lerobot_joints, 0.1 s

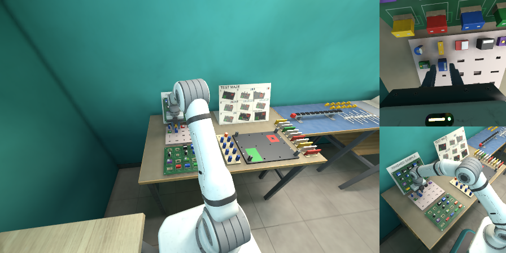R joints -2 43 84 0 54 12, 678 28 858, 0 1 -100, -18 -98 -1, 30. Torso joints 431. Camera 3 126 1470, 71 -21 -67, -29 -96 0
{"j1.pos": -2.4, "j2.pos": 42.6, "j3.pos": 83.9, "j4.pos": 0.4, "j5.pos": 53.5, "j6.pos": 12.3, "grip.pos": 28, "t1.pos": 431.1}

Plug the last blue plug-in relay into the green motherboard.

{"j1.pos": -2.5, "j2.pos": 43.9, "j3.pos": 84.4, "j4.pos": 0.4, "j5.pos": 51.6, "j6.pos": 12.3, "grip.pos": 28, "t1.pos": 431.1}
